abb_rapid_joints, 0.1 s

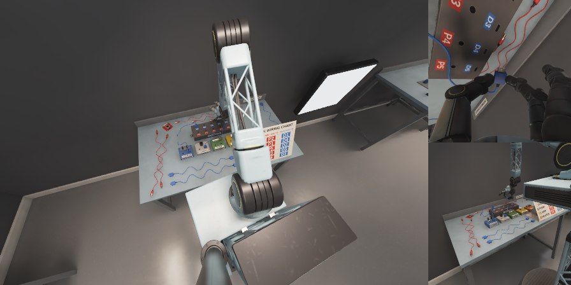R joints 11 52 -7 117 -11 -28 -23, 753 -201 1011, 61 -15 -78, 76 41 51, 22, tips 0 -23 176, 30 95 176, 0 22 178, -30 95 177. Torso joints 757. Camera 4 176 1894, 49 -21 -85, -40 -92 0
MoveAbsJ [10.9,52.1,-7.0,117.3,-11.3,-28.4,-23.0], vmax, fine, tool0;
g_MoveTo 21.8;
Set_thumb [0.0,-23.1,175.7];
Set_index [30.3,94.6,175.6];
Set_middle [0.0,21.9,177.6];
Set_ring [-30.3,94.6,176.6];
Set_torso [757.2];

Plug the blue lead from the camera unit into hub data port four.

MoveAbsJ [11.7,51.2,-5.7,116.9,-7.6,-25.3,-19.0], vmax, fine, tool0;
g_MoveTo 7.2;
Set_thumb [0.0,-14.3,172.8];
Set_index [30.3,94.2,175.8];
Set_middle [0.0,9.6,173.3];
Set_ring [-30.3,94.5,176.7];
